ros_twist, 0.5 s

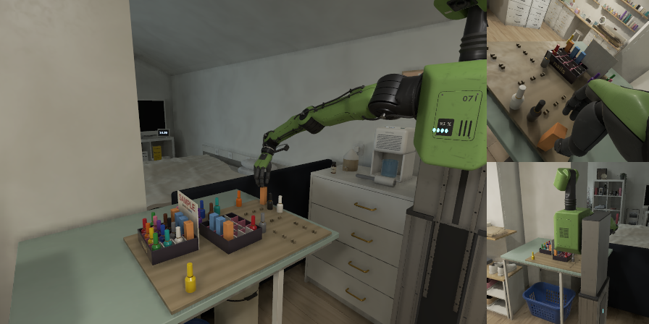R 59 -703 941, 1 2 -100, 95 30 2, 42, tips 15 18 125, 24 75 126, 6 75 126, -10 40 66. Base. Camera 880 170 1310, -61 -76 -22, -78 62 0

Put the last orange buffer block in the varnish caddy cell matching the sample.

twist: {linear: {x: -0.002, y: -0.002, z: -0.039}, angular: {x: -0.04, y: 0.02, z: -0.10}}
gripper: {position: 0.039}
thumb: {thumb_x: 0.000, thumb_y: 0.007, thumb_z: 0.000}
index: {index_x: 0.000, index_y: -0.007, index_z: 0.000}
middle: {middle_x: 0.000, middle_y: -0.005, middle_z: 0.000}
ring: {ring_x: 0.000, ring_y: 0.000, ring_z: 0.000}
cmd_vel: {linear: {x: 0.000, y: 0.000}, angular: {z: 0.000}}
